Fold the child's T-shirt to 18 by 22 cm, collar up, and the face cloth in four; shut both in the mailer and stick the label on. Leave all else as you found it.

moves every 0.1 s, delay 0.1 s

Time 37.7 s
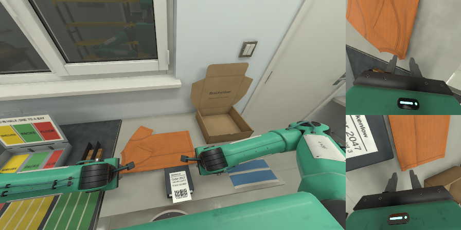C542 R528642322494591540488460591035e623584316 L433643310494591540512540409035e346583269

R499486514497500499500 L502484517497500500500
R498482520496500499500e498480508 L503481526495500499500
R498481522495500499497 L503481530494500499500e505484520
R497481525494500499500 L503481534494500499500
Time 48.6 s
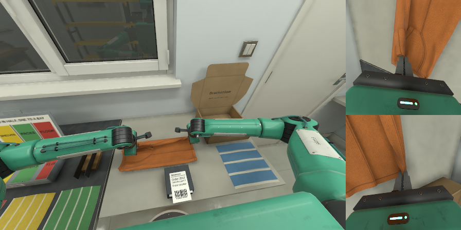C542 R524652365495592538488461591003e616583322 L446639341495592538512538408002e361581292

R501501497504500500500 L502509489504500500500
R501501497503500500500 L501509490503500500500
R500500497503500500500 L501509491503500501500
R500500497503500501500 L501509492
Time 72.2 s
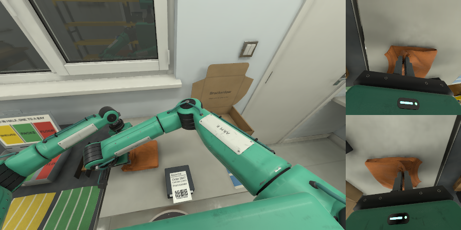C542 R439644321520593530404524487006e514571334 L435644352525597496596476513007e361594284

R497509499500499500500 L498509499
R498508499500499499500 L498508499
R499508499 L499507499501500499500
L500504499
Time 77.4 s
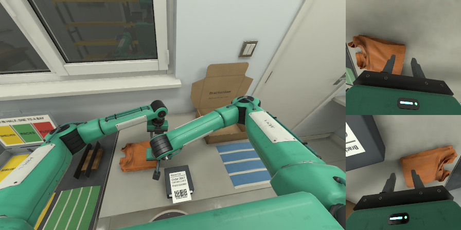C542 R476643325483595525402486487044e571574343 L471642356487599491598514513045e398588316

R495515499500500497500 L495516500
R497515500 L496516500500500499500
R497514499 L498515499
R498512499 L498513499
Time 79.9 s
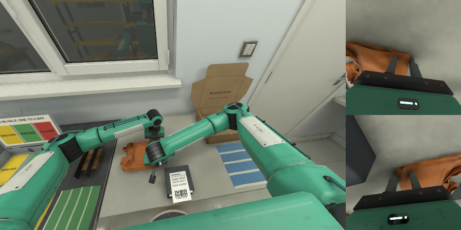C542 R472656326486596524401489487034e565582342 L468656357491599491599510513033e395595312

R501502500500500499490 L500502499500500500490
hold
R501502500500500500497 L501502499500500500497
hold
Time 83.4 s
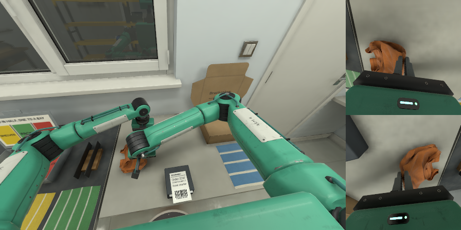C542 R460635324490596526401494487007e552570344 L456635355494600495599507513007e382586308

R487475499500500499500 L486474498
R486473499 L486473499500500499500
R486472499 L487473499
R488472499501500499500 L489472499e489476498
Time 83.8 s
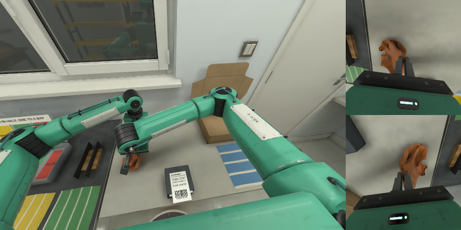C542 R454624324491596526401495487007e545564345 L450624355496600496599505513007e376580306

R491472499 L491472499500500500500e490472499
R494473499 L493472499e493479499
R497474499500500499500 L497474499500500499500e498486501
R500475499 L500475500e499483502
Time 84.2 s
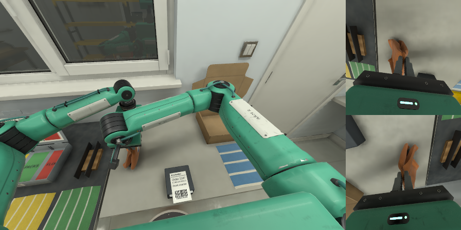C542 R450612324492596527401496487007e541557344 L445612355496600496599504513007e372570306

R502475500 L502476500e500478503
R504476501 L504476501500500499500e502479504
R505477501500500499500 L505477501e503484504
R506478502 L506477501e505482505
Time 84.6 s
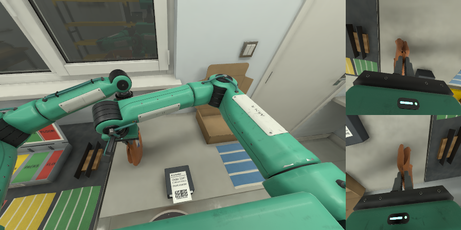C542 R450602325493596527401497487007e541551344 L446602356498600496599503513007e372562306

R507478502e504493500 L507477502e505478504
R509479502e508493501 L509479503501500499500e507481504
R510480502500500499500 L510480503
R510481503 L510481502
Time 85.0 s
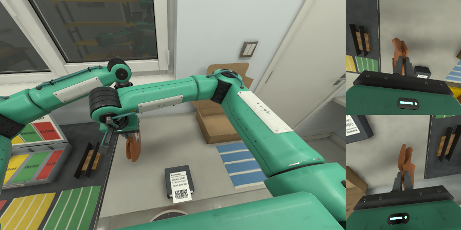C542 R453593326494596526401498487007e543547344 L448593357499600496599502513007e373553308

R510482503 L510482502e508485505
R511483503501501499500e511482499 L511483503e509479505
R512483502e512474497 L512483503500500499500e510482506
R512484502e513480498 L512484502
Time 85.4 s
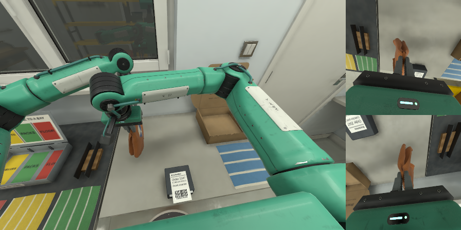C542 R457585327496596527401499487007e547540344 L452585358499600496599501513007e377546310

R511486502e511490499 L511486502
R510488502 L511488502
R510490502 L510489502
R507493501500500499500
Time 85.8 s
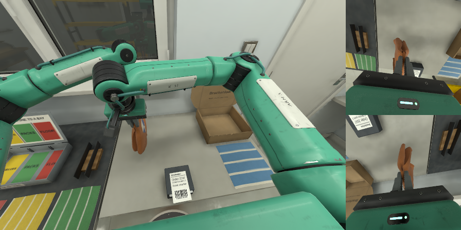C542 R460580328496596527401500487007e551534343 L456580359500600496599500513007e381542312

hold
L500499499
hold
hold
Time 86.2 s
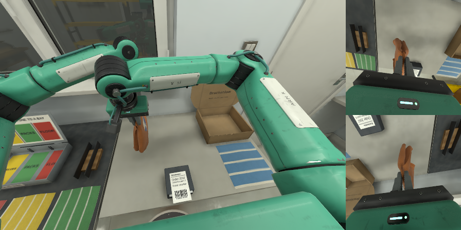C542 R463578329497596527401500487007e553533343 L458577360500600496599500513007e382541313

hold
hold
hold
hold
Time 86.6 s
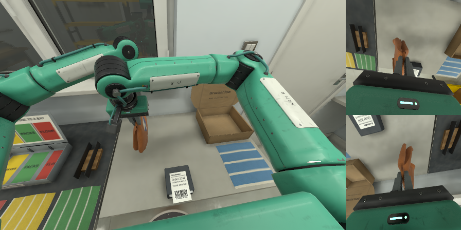C542 R463578329497596527401500487007e552533343 L458577360500600496599500513007e382541313

hold
hold
hold
hold
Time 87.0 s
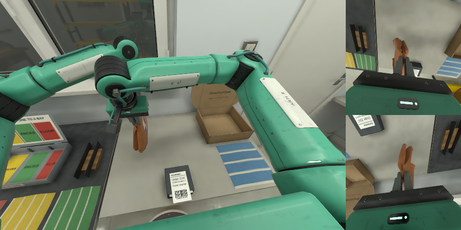C542 R463578329497596527401500487007e553533343 L458577360500600496599500513007e382541313

hold
hold
hold
hold
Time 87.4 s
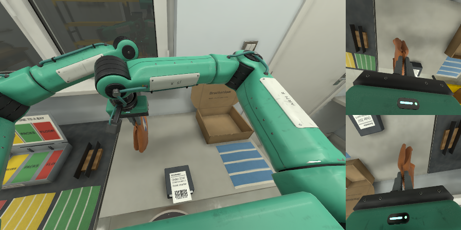C542 R463578329497596527401500487007e553533343 L458577360500600496599500513007e382541313

hold
hold
hold
hold
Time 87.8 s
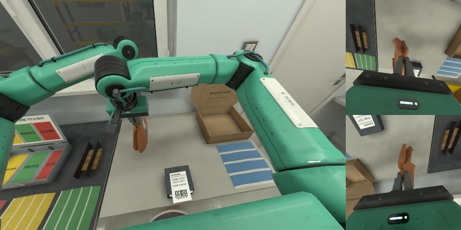C542 R463578329497596527401500487007e553533343 L458577360500600496599500513007e382541313

B500499500
B500493500
B500485500
B500476500
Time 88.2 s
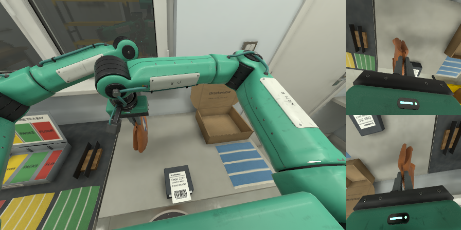C542 R463578329497596527401501487007e553533343 L458578360501600496599500513007e382541313

R505499499500500501500 B500467499
B500458499
B500451499
B500445499
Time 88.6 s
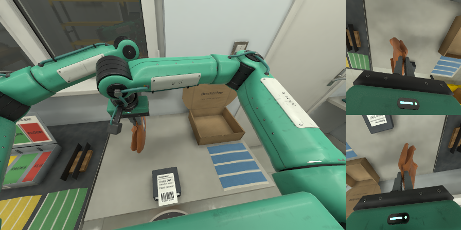C542 R463578329497596527401500487007e551533343 L459577360501600496599500513007e380541313

B500441499
B500436499
B500433499
B500430499
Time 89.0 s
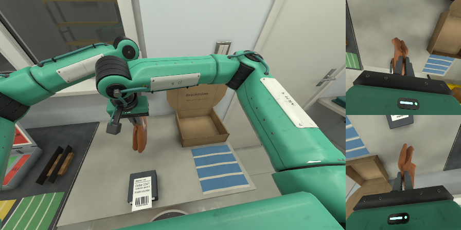C542 R463578329497596527401500487007e550533343 L458577360501600496599500513007e379541312

B500430499
B500430499
B500432498
B500435499
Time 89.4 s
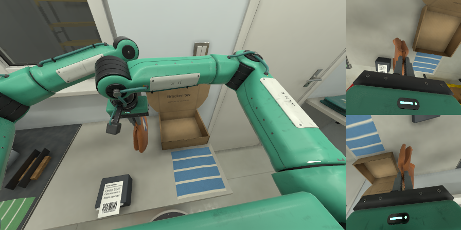C542 R463578329496596527401500487007e549533343 L458577360500600496599500513007e378541312

B500440499
B500445499
B500451499
B500458499
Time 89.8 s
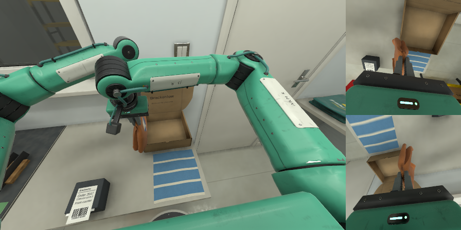C542 R462578329496596527401500487007e549533343 L458577360500600496599500513007e379541312

B500466499
B500474500
B500483500
B500492500
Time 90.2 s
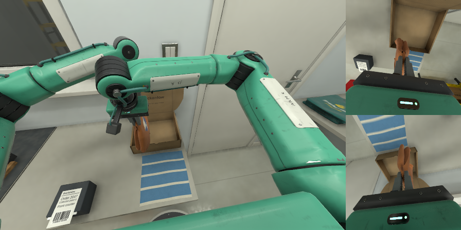C542 R462578329496596527401500487007e551533343 L458577360500600496599500513007e380541313

hold
hold
hold
hold
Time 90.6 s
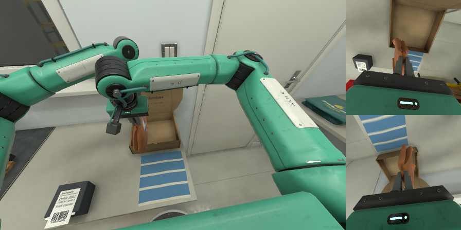C542 R463578329497596527401500487007e553533343 L458577360500600496599500513007e382541313

hold
hold
hold
hold
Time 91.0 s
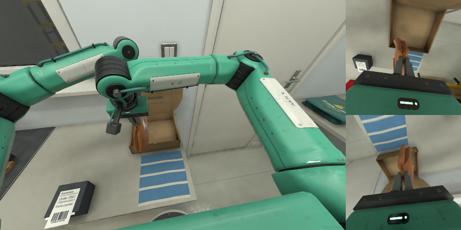C542 R463578329496596527401500487007e553533343 L458577360500600496599500513007e382541313

hold
hold
hold
hold
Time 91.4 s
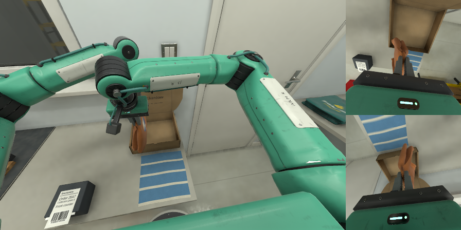C542 R463578329496596527401500487007e553533343 L458577360500600496599500513007e382541313

hold
hold
hold
hold
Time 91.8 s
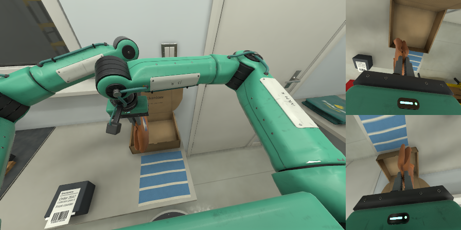C542 R463578329496596527401500487007e553533343 L458577360500600496599500513007e382541313

hold
hold
hold
hold
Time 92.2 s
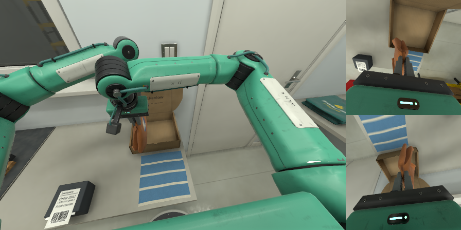C542 R463578329496596527401500487007e553533343 L458577360500600496599500513007e382541313

hold
hold
hold
R503499504 L502499504
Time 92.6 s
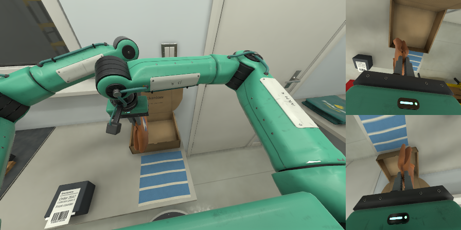C542 R463578329496596527401500487007e553533343 L458577360500600496599500513007e382541313

R505499508 L504499508501500500500
R506499511 L506499511
R506499512 L507499513501500500500
R507499513 L507499513
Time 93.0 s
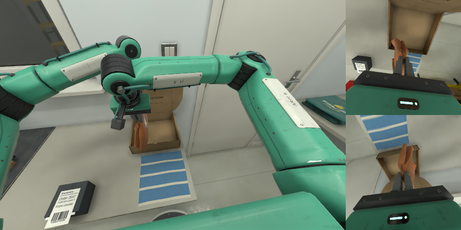C542 R464578333496596527401500487007e555534343 L460577364500600497599500513007e384541314

R507499514 L507499513502500501500
R508499515501499500500 L508499514
R508500514 L508499515502499500500
R509500514 L509499515502500500500
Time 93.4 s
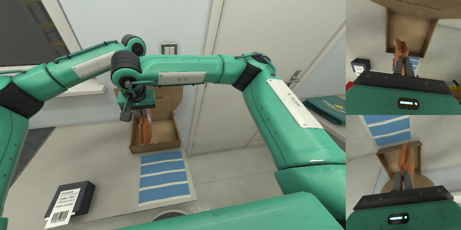C542 R467578340496596528401500486007e559535343 L462577371500600499599501513007e389541317

R509499515 L509500515502500500500
R509499515 L510500515502500500500
R510500514 L510499514502500500500
R510500513501500500500 L510499513502500500500
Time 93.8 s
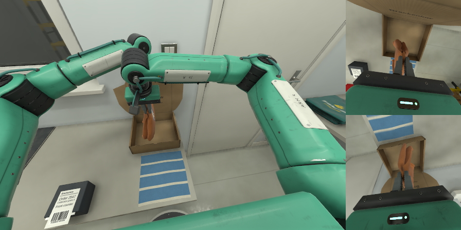C542 R471578347496596528401500486007e564536343 L466578378500600501599500514007e395541319

R511499512 L510500513503499501500
R511499511 L511500512
R511500511 L511500511502500500500
R511500510501499500500 L511500509502500500500e514497504
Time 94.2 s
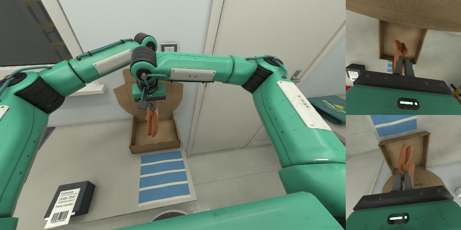C542 R475578352496596528401500486007e569537343 L471578383499600503599501514007e402540322

R511500508 L511501508502500500500
R511502506 L511502507502500500500
R512506505 L511506506
R512510505 L512510505501500500500
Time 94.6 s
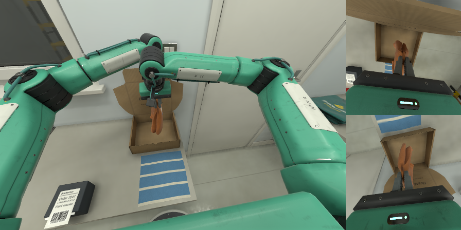C542 R480579356496596529401500485007e575538342 L476579387499600506599500514007e407539323

R512513505 L512513505
R511515504 L512515504
R512516503 L511517503501500500500
R511516502 L511516502
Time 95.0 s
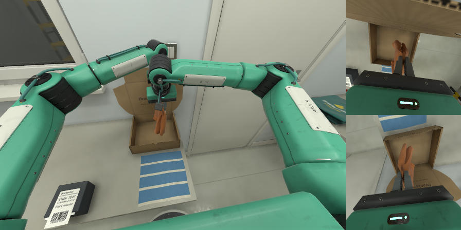C542 R485585359496596529401500485007e580542342 L481585390499600506599500514007e412542325

R511515501 L511514501
R510513500 L510513501
R510512501 L510513501
R510512501 L510511501
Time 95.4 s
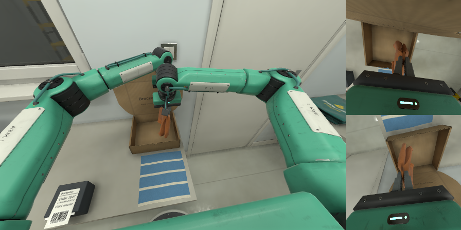C542 R490592360496596529401500485007e585546341 L486592391499600506599500514007e416546326

R509512500 L509511501
R508510500 L508511500
R508509500 L507510499e509503502
R507509499 L506509500
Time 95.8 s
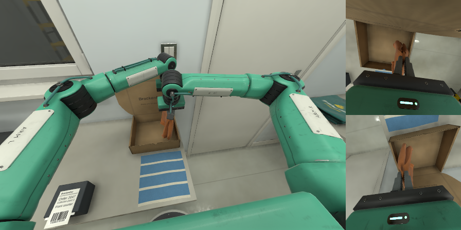C542 R494597360496596529401500485007e589549340 L490598391499600506599500514007e420549327

R507509499 L507508500
R506508499 L506508499
R505506499 L505506499
R502503499 L502503499
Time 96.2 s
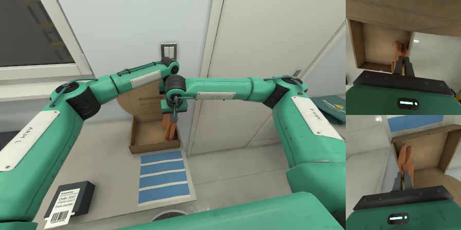C542 R497602361496596529401500485007e592551339 L493602392499600507599500514007e422550328

hold
hold
R499499498
hold
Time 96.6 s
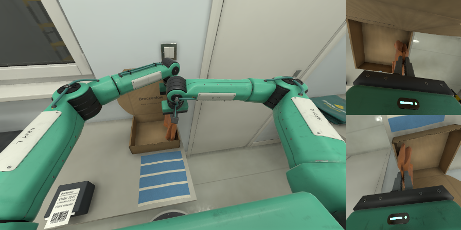C542 R498602361496596529401500485007e593552339 L493602392499600507599500514007e423551328

R499499498 L498499498
hold
R498499498
hold
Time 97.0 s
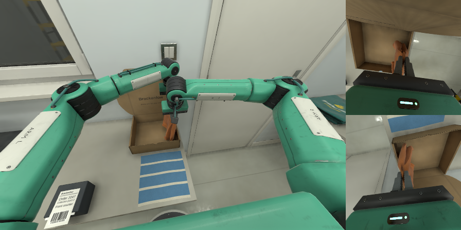C542 R497602361496596529401500485007e593552339 L493602392499600507599500514007e423551328

hold
hold
hold
hold
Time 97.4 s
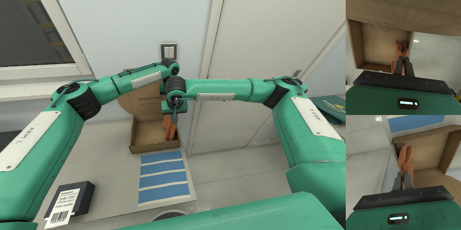C542 R497602360496596529401500485007e593552339 L493602392499600507599500514007e423551328

hold
hold
hold
hold
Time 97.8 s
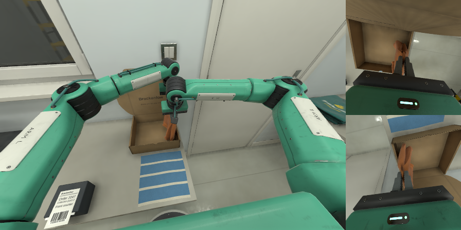C542 R497602360496596529401500485007e593552339 L493602392499600507599500514007e423551328

hold
hold
hold
hold
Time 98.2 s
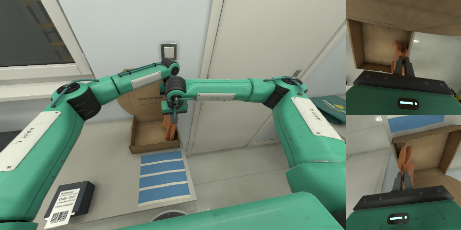C542 R497602360496596529401500485007e593552339 L493602392499600507599500514007e423551328

hold
hold
hold
hold
hold
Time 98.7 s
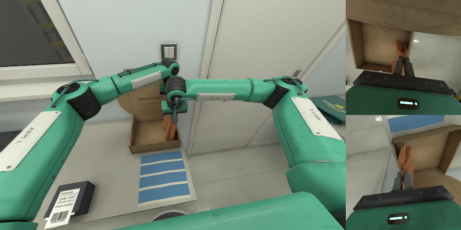C542 R497602360496596529401500485007e593552339 L493602392499600507599500514007e423551328

hold
hold
R503500499 L502501499
R505502499 L504503500
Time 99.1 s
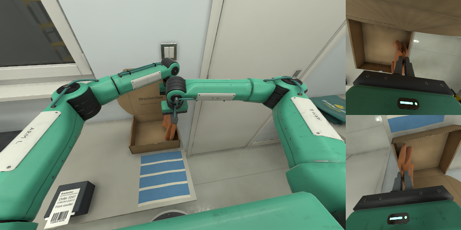C542 R497602360496596529401500485007e593552339 L493602392499600507599500514007e423551328

R506504499 L505504500
R504504499 L504504500
R501505499 L502505499
R499505499 L499505498
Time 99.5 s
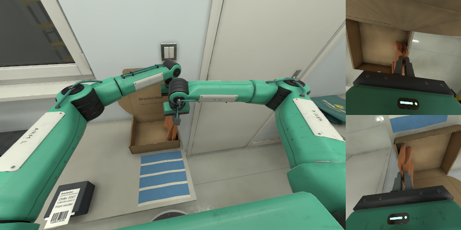C542 R500605361496596529401500485007e595553338 L495605392499600506599501514007e425552328

R495506498 L495506498
R491507497 L491507498501500499500
R487507497500500499500 L487507497
R484506497500500498500 L483506496500499498500
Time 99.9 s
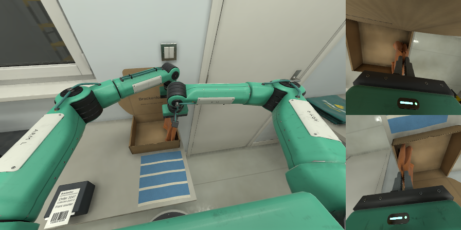C542 R497608360496596529401500486007e593554339 L493608392499600507599500514007e423554328

R482505496500500498500 L481505496500500498500
R480505495500500498500 L479505496501500498500
R480506495501500498500 L480506496501500498500e480503496
R481507495501500498500 L481507496500500498500
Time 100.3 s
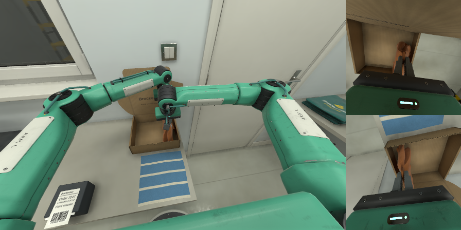C542 R489611359499596529401503486007e585555341 L485611391502600508599497515007e414557326

R482508496500500498500 L482507496500500498500
R483508497500500498500 L483508496500500498500
R483509497501500498500 L483510496500500498500
R483509496 L483510496501500498500
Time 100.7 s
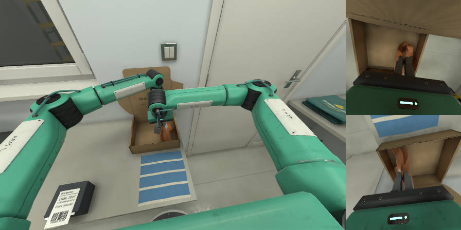C542 R482615358502596529401506486007e576557344 L477615389505600508599494515007e405558324

R484510496500500499500 L483510497501500498500
R484511496500500498500 L484510496500500498500
R484511496501500498500 L484511496
R484512496501500498500 L483512497500500498500
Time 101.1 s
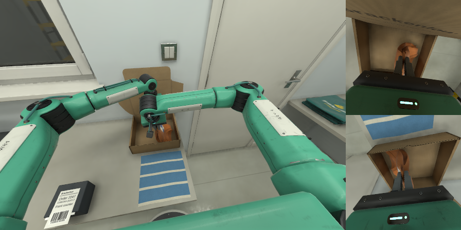C542 R475620357504595530401509486007e567559345 L470620388507599508599491515007e398562321

R484512497 L484513496
R484513496500500499500 L484514496501500499500
R484514496500500499500 L485514497501500499500e488506493
R485514497501500498500 L485514497500500498500
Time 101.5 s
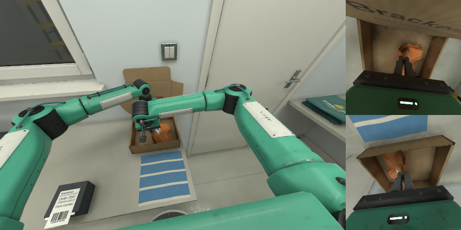C542 R468626356506595530402511486007e558562345 L463626387510599509598489514007e392566318

R486513497 L485513497
R486513496500500499500 L486513496500500499500
R487513497500500499500 L487512497501500499500
R488512497 L488512497501500498500
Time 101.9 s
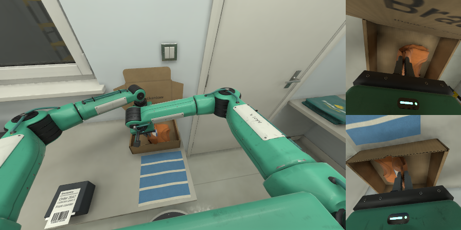C542 R461632355508595530402513486007e550566345 L456632386511599509598487515007e386569315

R488511497501500499500 L488511497
R489510497 L489510497500500499500
R490510497500500499500 L490510498500500499500
R491510498500500499500 L490510498
